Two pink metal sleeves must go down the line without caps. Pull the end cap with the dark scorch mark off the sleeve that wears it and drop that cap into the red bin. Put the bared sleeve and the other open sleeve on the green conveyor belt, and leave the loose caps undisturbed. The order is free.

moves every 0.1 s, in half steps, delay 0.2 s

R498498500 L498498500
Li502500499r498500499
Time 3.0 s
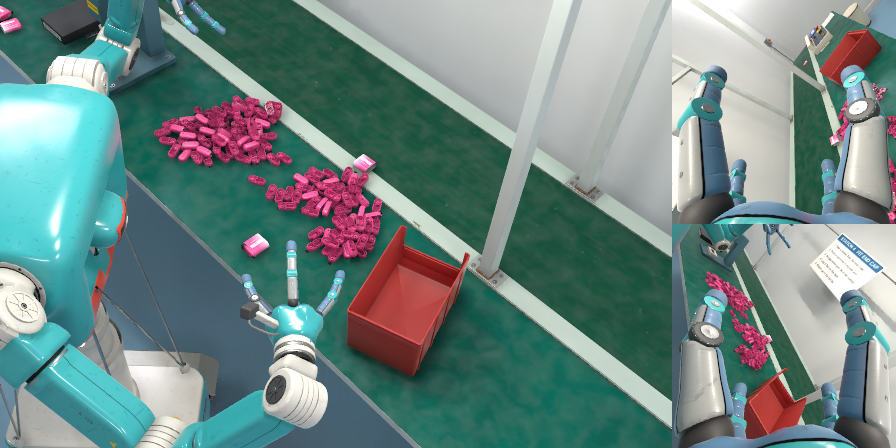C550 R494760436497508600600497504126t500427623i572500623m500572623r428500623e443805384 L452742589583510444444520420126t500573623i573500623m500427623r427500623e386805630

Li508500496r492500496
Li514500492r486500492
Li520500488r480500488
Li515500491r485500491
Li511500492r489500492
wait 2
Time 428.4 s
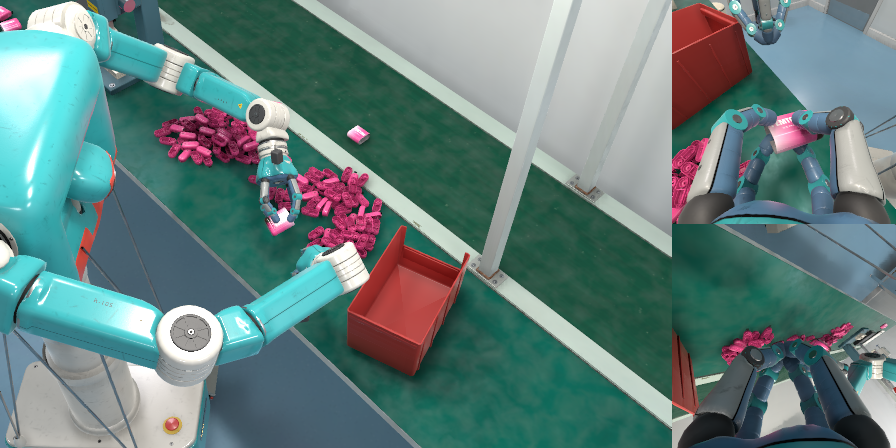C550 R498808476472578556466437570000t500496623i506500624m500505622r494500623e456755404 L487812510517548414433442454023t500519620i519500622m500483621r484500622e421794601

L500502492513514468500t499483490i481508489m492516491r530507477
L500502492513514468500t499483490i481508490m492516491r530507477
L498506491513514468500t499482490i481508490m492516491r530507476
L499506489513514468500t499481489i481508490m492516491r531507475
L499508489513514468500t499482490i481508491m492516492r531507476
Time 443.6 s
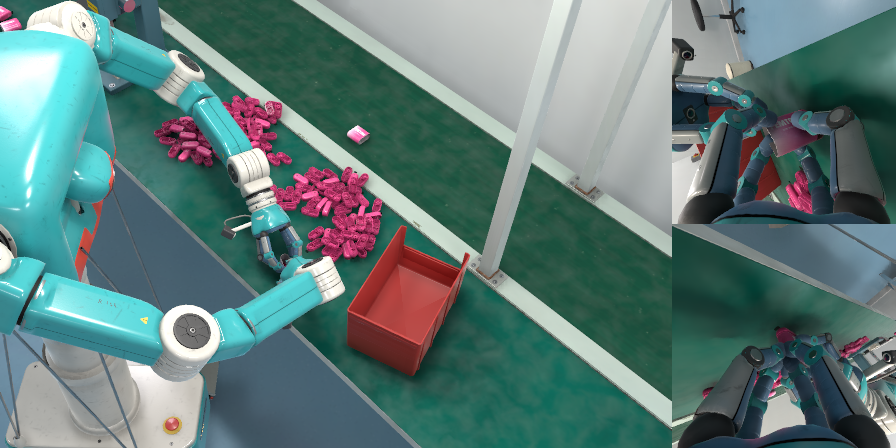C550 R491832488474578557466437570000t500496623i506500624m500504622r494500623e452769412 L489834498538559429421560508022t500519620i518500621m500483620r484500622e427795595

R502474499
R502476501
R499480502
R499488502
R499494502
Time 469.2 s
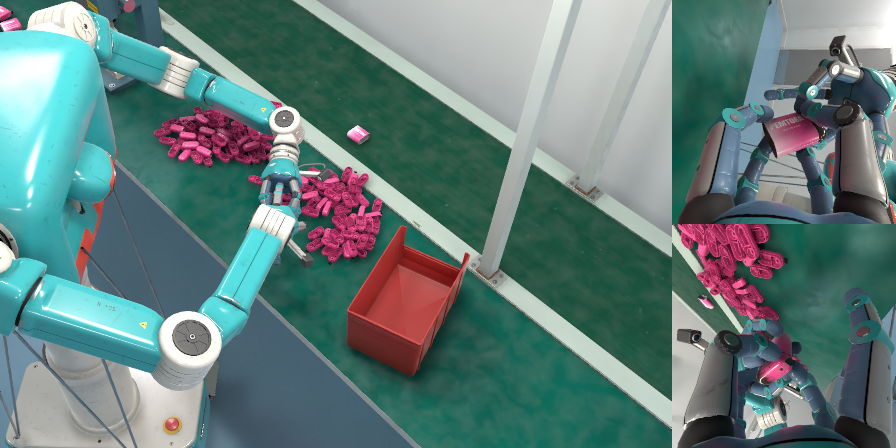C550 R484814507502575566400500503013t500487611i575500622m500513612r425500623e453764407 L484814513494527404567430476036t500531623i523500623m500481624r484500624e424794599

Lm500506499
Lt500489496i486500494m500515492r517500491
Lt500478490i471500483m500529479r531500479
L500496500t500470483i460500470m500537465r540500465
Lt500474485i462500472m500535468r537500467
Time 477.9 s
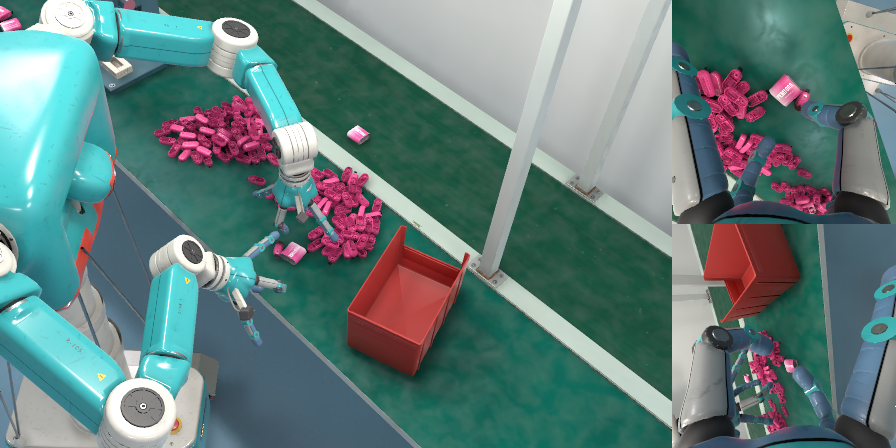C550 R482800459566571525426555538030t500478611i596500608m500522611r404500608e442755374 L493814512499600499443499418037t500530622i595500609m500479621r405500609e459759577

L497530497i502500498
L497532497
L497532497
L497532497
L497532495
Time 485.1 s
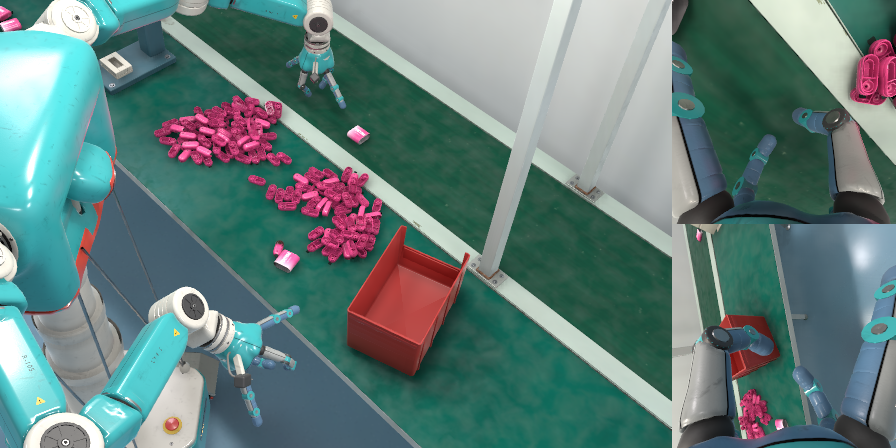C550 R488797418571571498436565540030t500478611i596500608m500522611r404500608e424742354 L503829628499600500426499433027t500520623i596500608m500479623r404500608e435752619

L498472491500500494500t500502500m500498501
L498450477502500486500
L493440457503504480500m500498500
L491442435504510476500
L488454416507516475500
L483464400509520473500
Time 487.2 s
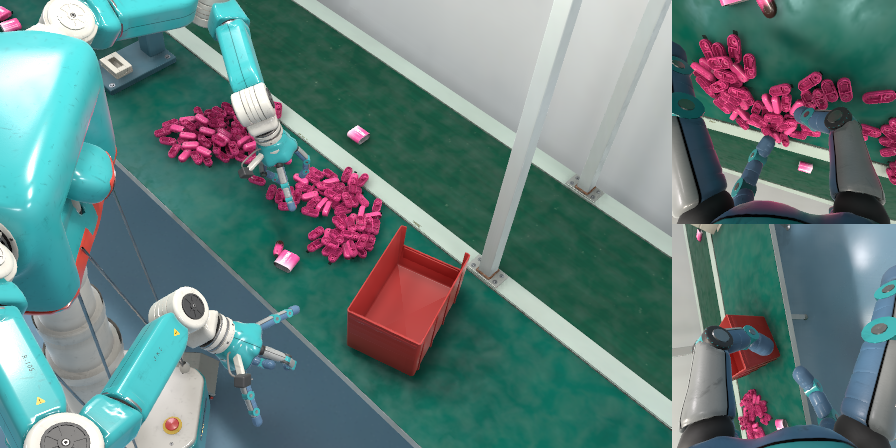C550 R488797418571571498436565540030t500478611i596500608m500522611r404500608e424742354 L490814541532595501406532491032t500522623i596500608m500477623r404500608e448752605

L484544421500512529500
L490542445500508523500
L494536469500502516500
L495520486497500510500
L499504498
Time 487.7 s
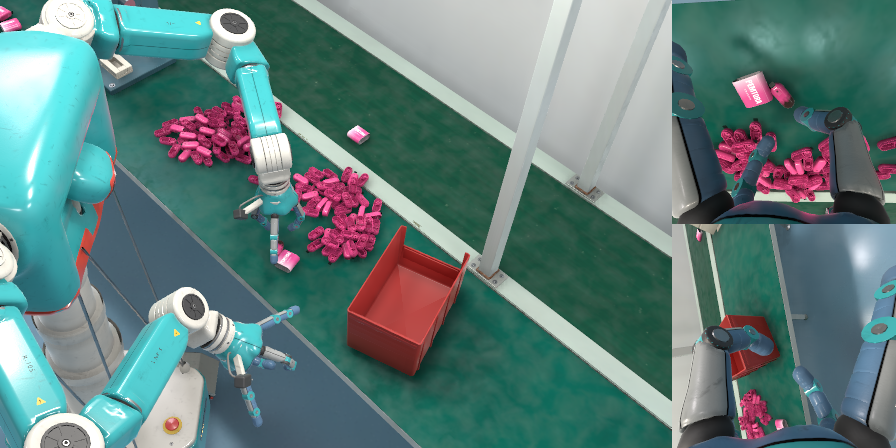C550 R489797418571571498436565540030t500478611i596500608m500522611r404500608e424742354 L485825516504600501400504508032t500522623i596500608m500477623r404500608e458760582

hold
hold
hold
hold
L497516503506502500500
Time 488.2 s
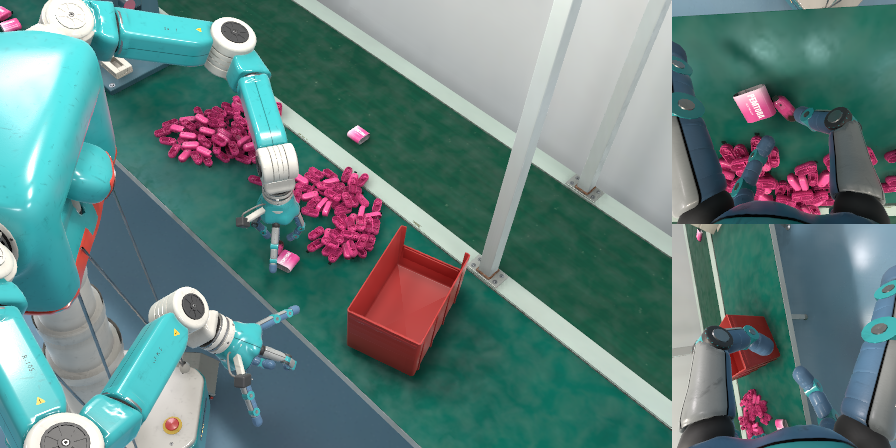C550 R488797418571571499436565540030t500478611i596500608m500522611r404500608e424742354 L484829514499600500400500508032t500522623i596500608m500477623r404500608e458762580

L495532505511502499500
L497532503506502500500
L498526501502502499500
L498522501
L498520499500500500500
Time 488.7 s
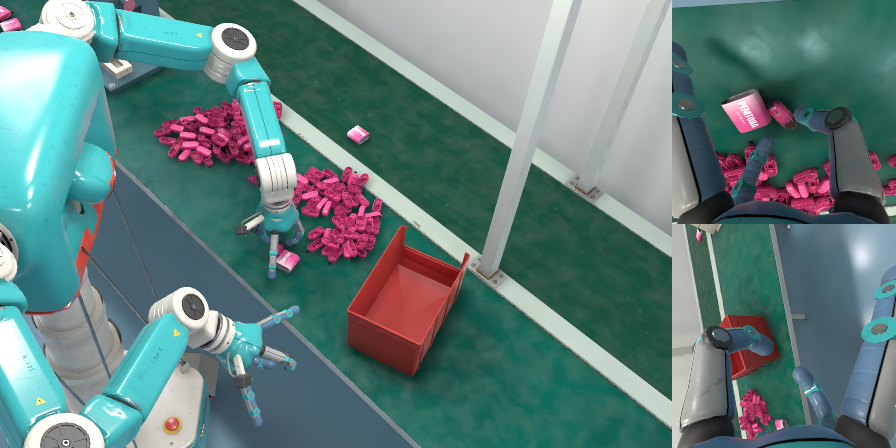C550 R488797418571571499436565540030t500478611i596500608m500522611r404500608e424742354 L484834515500600505400499509032t500522623i596500608m500477623r404500608e457764578

L498510499
hold
hold
Lt500494500m500505500
hold
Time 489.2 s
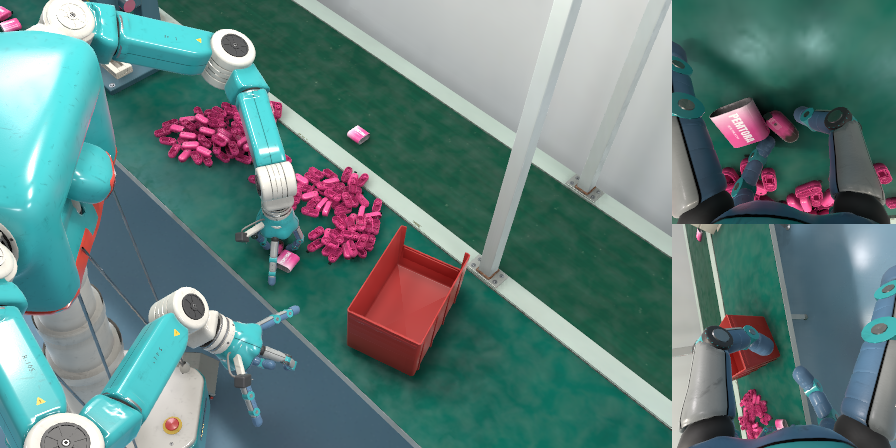C550 R488797418571571498436565540030t500478611i596500608m500522611r404500608e424742354 L484839515500600505400499510032t500522623i596500608m500477623r404500608e457766577

Lt500494500m500505500
Lt500494500m500505500
Lt500494500m500505500
Lt500494500m500505500
Lt500494500m500505500
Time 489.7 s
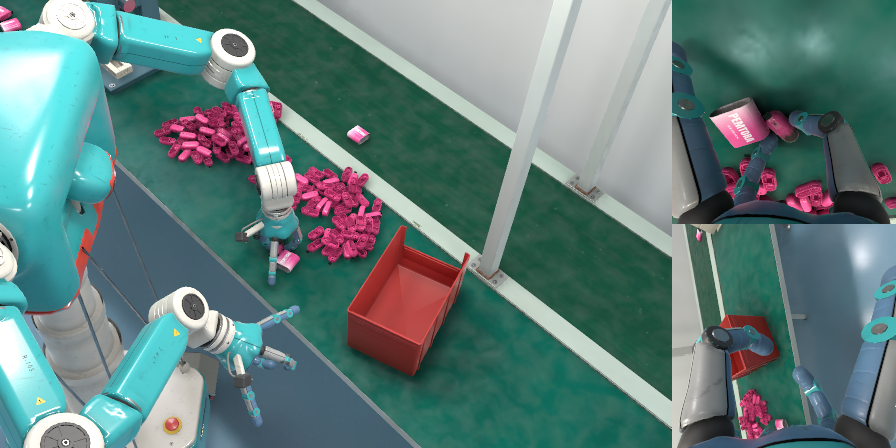C550 R488797418571571498436565540030t500478611i596500608m500522611r404500608e424742354 L484839515500600505400500510020t500515624i596500608m500482623r404500608e457766577

Lt500497498i499500501m500505498r501500501
Lt500494496i496500504m500510495r503500503
Lt500493495i495500504m500511494r505500504
Lt500491495i495500504m500512494r505500504
Lt500491496i495500504r505500504
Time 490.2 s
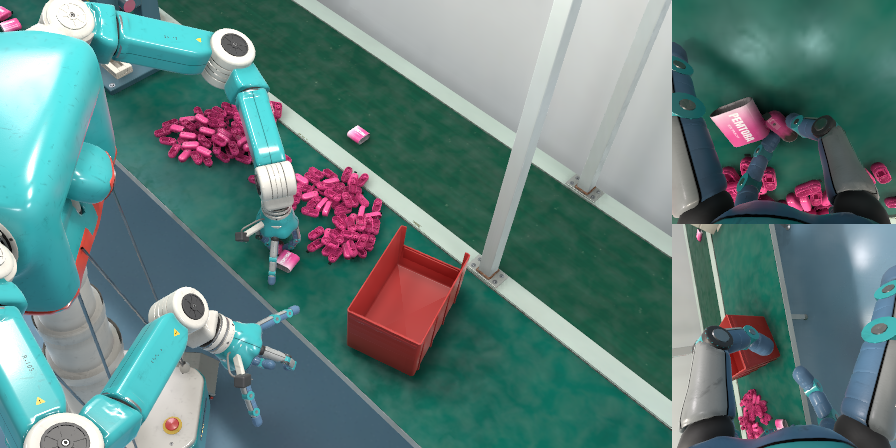C550 R488797418571571498436565540030t500478611i596500608m500522611r404500608e424742354 L484839515500600505400500510013t500512624i596500609m500485624r404500609e457766577

Li495500504r505500504
Li494500504r505500504
Li494500504r506500504
L498490499i494500504r506500504
L498480499i494500503r505500503
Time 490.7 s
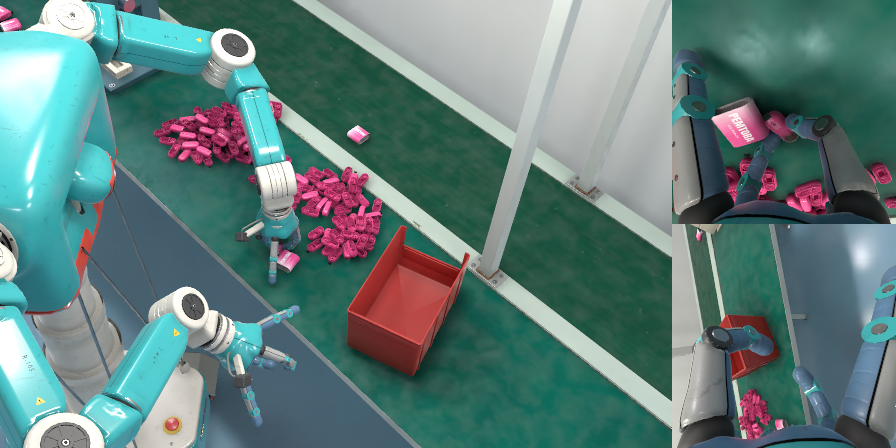C550 R488797418571571498436565540030t500478611i596500608m500522611r404500608e424742354 L484839515500600505400500510012t500511624i588500615m500486623r412500615e457766577

L500468500i495500503r505500503
L500460500
L500456500i496500502r503500502
L500452500i498500501
L498462499
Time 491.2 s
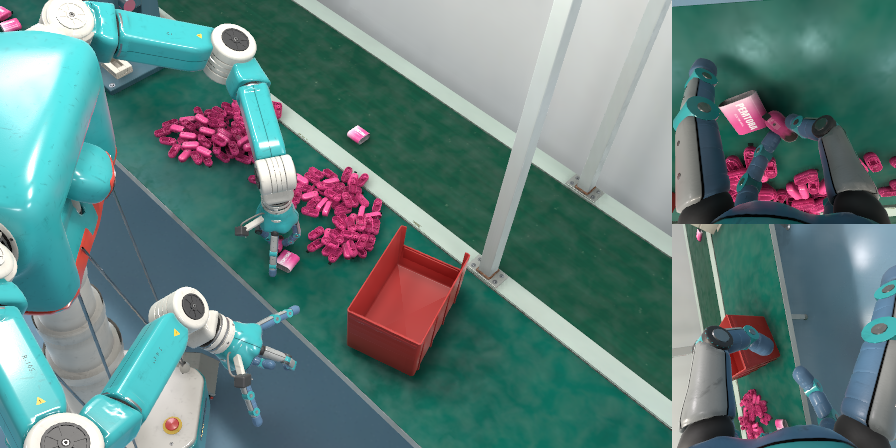C550 R488797418571571499436565540030t500478611i596500608m500522611r404500608e424742354 L484833515500600505400500510012t500511624i580500620m500486623r419500620e458763578

L498482501i499500500
Lr499500499
hold
L498496499i498500501
L506486491499502498500r501500500
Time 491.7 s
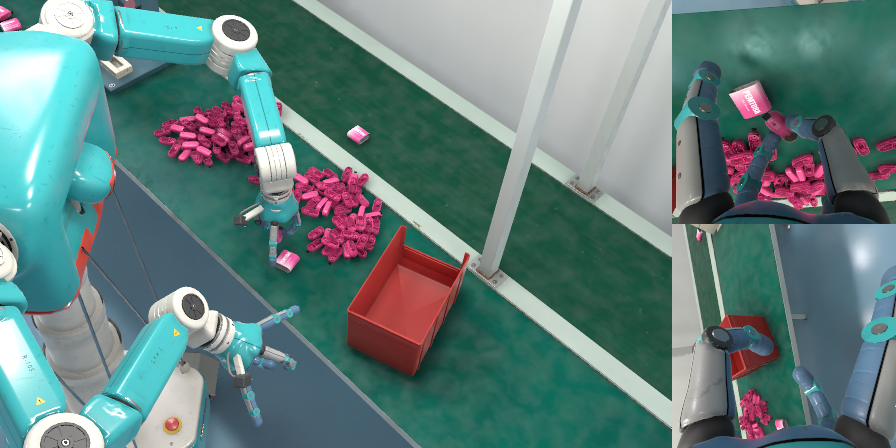C550 R488797418571571498436565540030t500478611i596500608m500522611r404500608e424742354 L484827515500600505400500510012t500511624i577500621m500486623r420500621e459759579

L520470480496504491500r503500501
L534454466494506484500
L546440454491508479500r504500502
L555430449488510476500
L559426443488512474500
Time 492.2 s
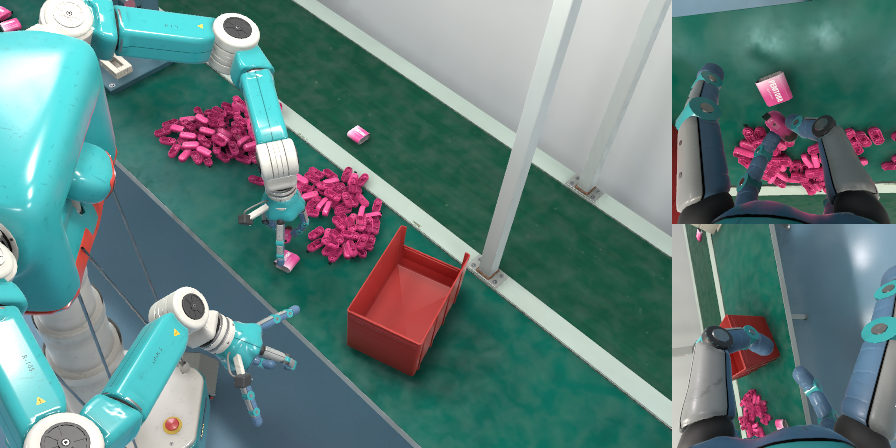C550 R488797418571571498436565540030t500478611i596500608m500522611r404500608e424742354 L490820509509600501401508513012t500511624i575500622m500486623r423500621e460756577

L563430443488512474500e511474466
L566438441486512474500e507484467
L574448441486512474500
L580460441488512474500
L584476442488512474500
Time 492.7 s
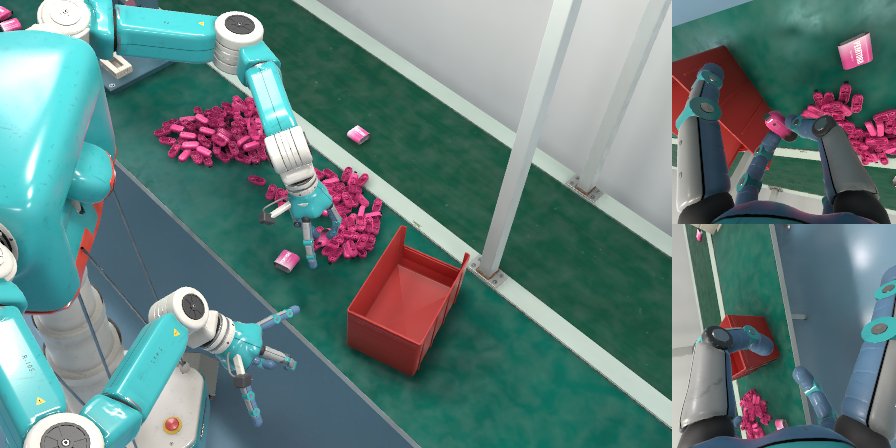C550 R488797418571571498436565540030t500478611i596500608m500522611r404500608e424742354 L508802493531594487408534521012t500511624i575500622m500486623r425500622e463749568

L588490443488510474500
L587502445488510476500
L587508447489510478500
L574508456491508481500
L554506467493506486500
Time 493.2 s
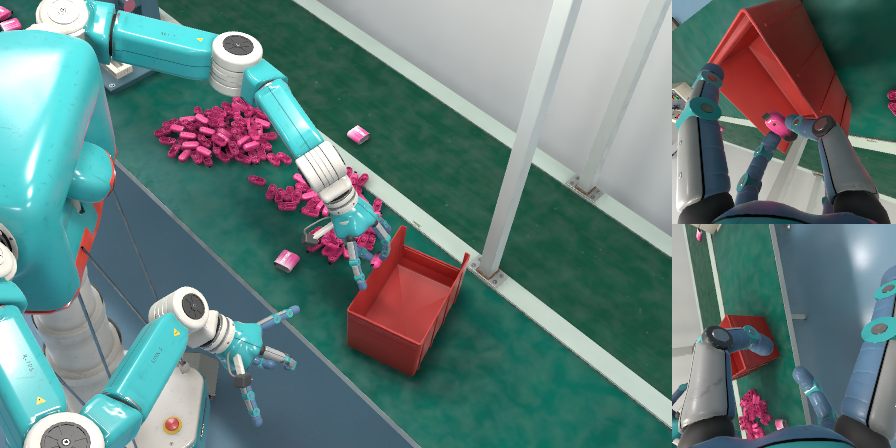C550 R488797418571571498436565540030t500478611i596500608m500522611r404500608e424742354 L533799477549583474421555525012t500511624i575500622m500486623r425500622e464748552

L534504482496504491500
L512500493
hold
hold
hold
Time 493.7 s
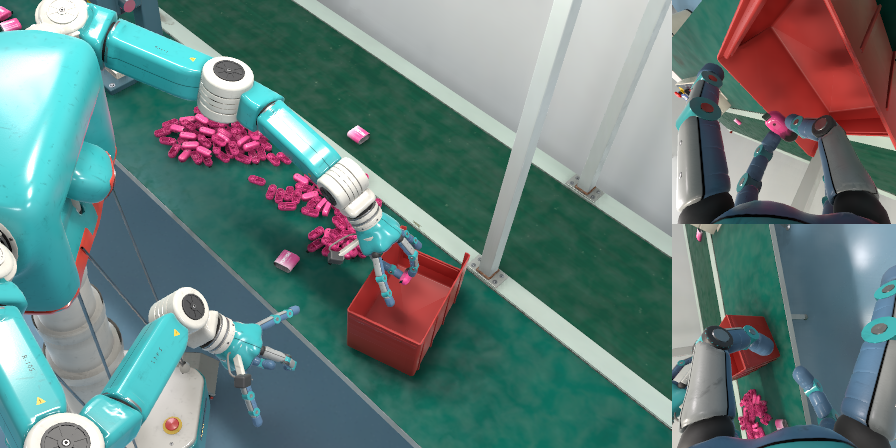C550 R488797418571571498436565540030t500478611i596500608m500522611r404500608e424742354 L543800471555577468427563526012t500511624i575500622m500486623r425500622e460750535

Lt500496498m500506497
L500496500t500501500m500501500
Lt500502500m500499500
Lt500503500m500497500
Lt500503500m500496500
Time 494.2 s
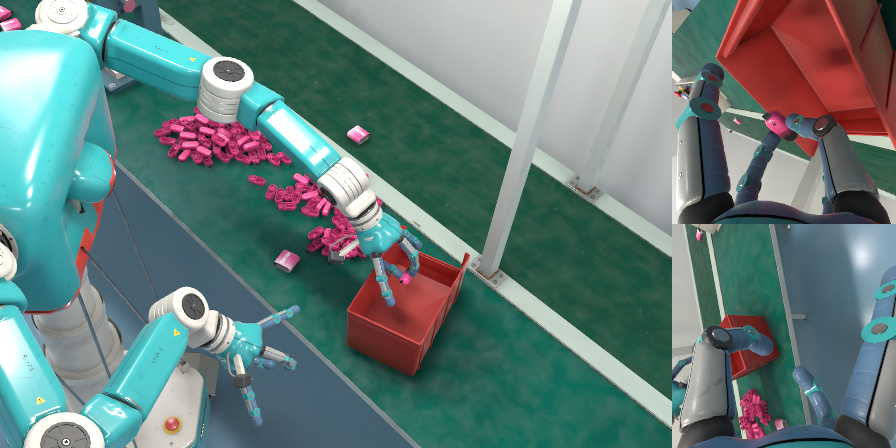C550 R488797418571571499436565540030t500478611i596500608m500522611r404500608e424742354 L544800471555577469427563526014t500513624i575500622m500485624r425500622e460750535

Lt500508500i506500497m500492500r494500497
Lt500516500i512500494m500485500r488500494
Lt500517499i516500490m500484499r485500491
Li514500490m500489500r486500490
Lm500494500
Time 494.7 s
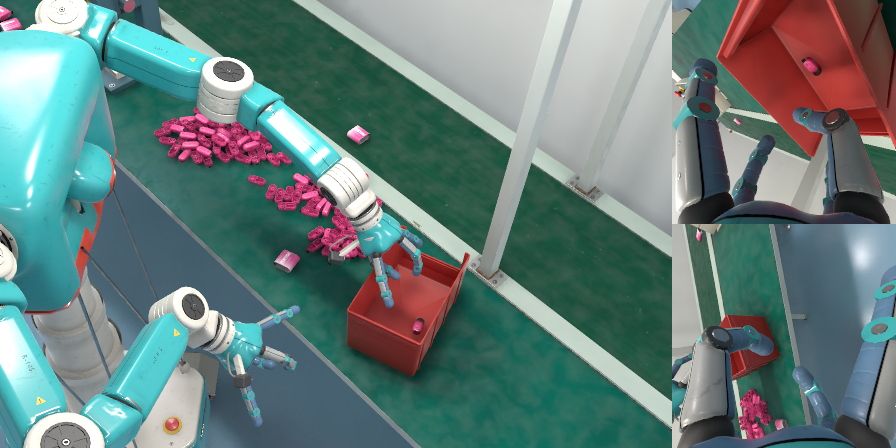C550 R488797418571571498436565540030t500478611i596500608m500522611r404500608e424742354 L544800471555577469427563526036t500525624i583500618m500475624r417500619e460750535

Li506500495r493500495
hold
Lr494500495
Li506500495
Li503500497
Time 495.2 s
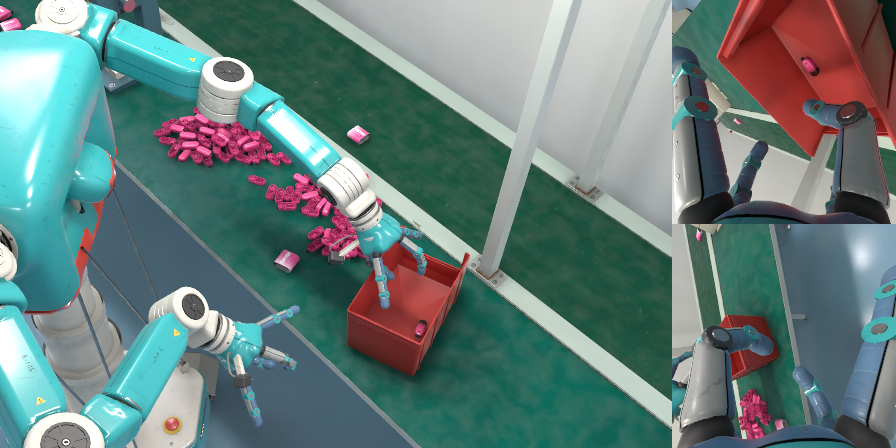C550 R488797418571571498436565540030t500478611i596500608m500522611r404500608e424742354 L544800471555577469427563526053t500533623i592500612m500467623r407500611e460750535

Li503500497
Li502500498
L488494507501500502500
L469490516505500505500
L448486531508500510500
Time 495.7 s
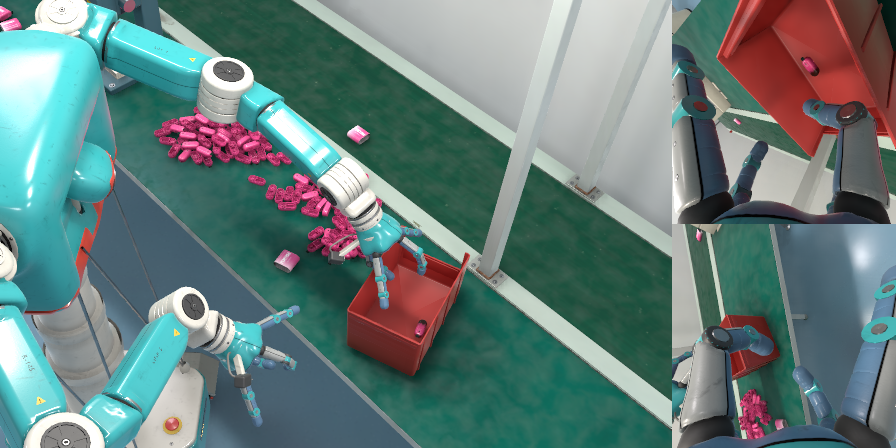C550 R488797418571571499436565540030t500478611i596500608m500522611r404500608e424742354 L543800471555577469427563526053t500533623i593500611m500467623r404500609e460750535

L429484541508500515500i503500497
L417486548512500518500e511494582
L412490551513502520500
L412500551515502523500
L414516549516502525500
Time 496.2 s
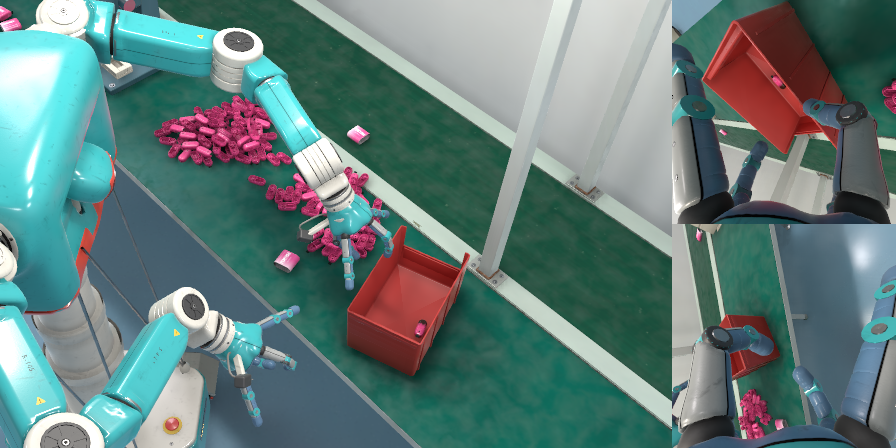C550 R488797418571571499436565540030t500478611i596500608m500522611r404500608e424742354 L526798481545586476420551531053t500533623i594500611m500467623r404500609e464748554

L419536548515502527500
L427552547517502528500
L435562542518502526500
L440568538516502525500
L444570537515500523500
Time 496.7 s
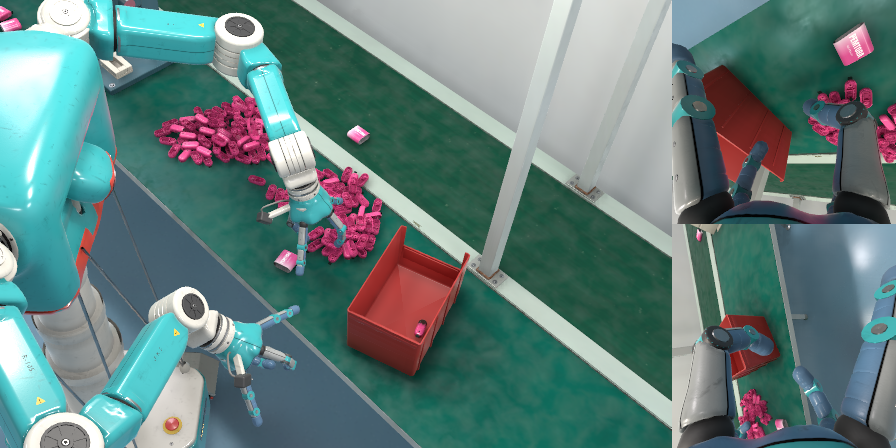C550 R488797418571571498436565540030t500478611i596500608m500522611r404500608e424742354 L504808495524596489411526538053t500533623i594500611m500467623r404500609e463749567

L447568535515500523500
L457558530513502520500
L467542522510502515500
L478526513506500508500
L490508506501500502500
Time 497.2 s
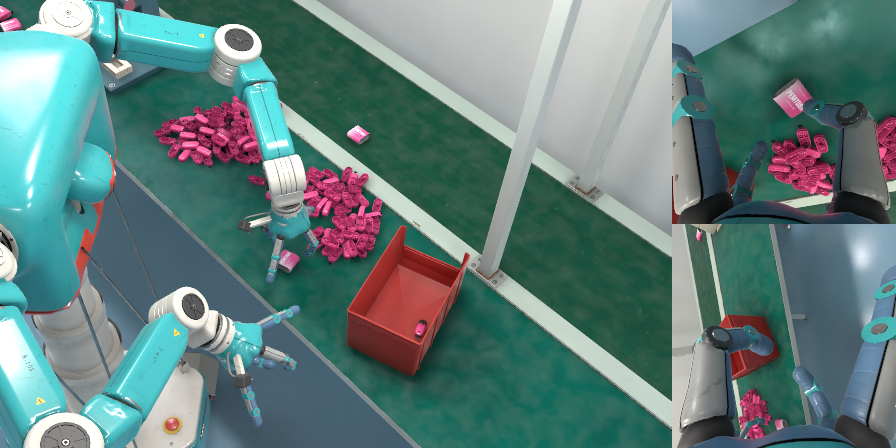C550 R488797418571571498436565540030t500478611i596500608m500522611r404500608e424742354 L490827504503600502409502541053t500533623i594500611m500467623r404500609e461757569

hold
hold
hold
L500514500
L500530500
L498530499
